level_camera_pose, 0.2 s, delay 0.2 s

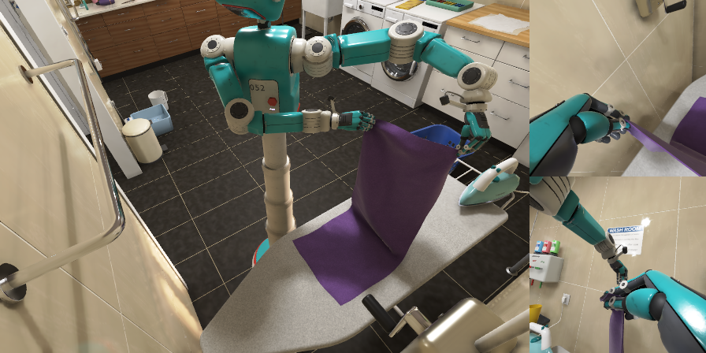R 254 478 651, 91 38 17, 39 -65 -65, 0, tips 9 27 83, 17 34 83, 2 32 85, -8 28 81, -17 30 72. L 411 470 496, -30 95 -10, -29 0 96, 0, tips 10 -30 82, 14 -36 84, 2 -29 83, -8 -29 81, -18 -30 72. Camera 1771, -6 72 69, 100 9 0
R563619413591538517539435435000t500500500i500500500m500500500r500500500l500500500 L603618374470595490471500596000t500500500i500500500m500500500r500500500l500500500

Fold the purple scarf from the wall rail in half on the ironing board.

R563619413591537516538435434000t502515495i496491496m501494497r500501500 L606618377471595491470500595000t501487495i499509497m501503498r500499500
